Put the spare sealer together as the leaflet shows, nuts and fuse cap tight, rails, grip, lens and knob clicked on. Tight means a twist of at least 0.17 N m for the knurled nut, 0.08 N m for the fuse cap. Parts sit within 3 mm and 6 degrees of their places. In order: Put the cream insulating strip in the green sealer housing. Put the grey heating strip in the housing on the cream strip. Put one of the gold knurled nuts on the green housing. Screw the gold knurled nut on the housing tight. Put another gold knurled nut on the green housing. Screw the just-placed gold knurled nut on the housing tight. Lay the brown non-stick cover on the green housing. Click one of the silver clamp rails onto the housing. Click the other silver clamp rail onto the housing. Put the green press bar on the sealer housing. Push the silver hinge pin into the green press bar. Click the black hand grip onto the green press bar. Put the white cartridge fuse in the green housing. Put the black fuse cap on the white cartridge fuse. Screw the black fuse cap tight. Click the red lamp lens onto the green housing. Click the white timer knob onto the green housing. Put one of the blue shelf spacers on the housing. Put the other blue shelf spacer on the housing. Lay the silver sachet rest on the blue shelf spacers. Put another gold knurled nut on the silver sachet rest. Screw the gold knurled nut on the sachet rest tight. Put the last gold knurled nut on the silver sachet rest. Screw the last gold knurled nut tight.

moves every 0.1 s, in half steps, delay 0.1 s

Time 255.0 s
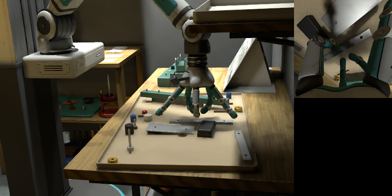C517 R531600542496599490521510597032t500476633i613463629m514519632r486519632l393465634e467476595

R497524497502502510500
R497512499
hold
R498498501l496499496
Rl495499496
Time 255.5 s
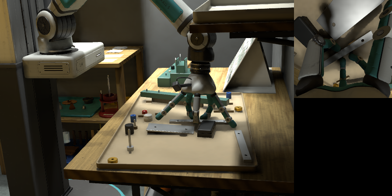C517 R530603542491599491521510597032t500476633i613463629m514519632r486519632l393465634e469479594

Rl495499495
Rl494499495
Rt500504500m498498500r502498500
Rt500505500m497497500r503497500
Rt500505500m497496500r503496500l498499498
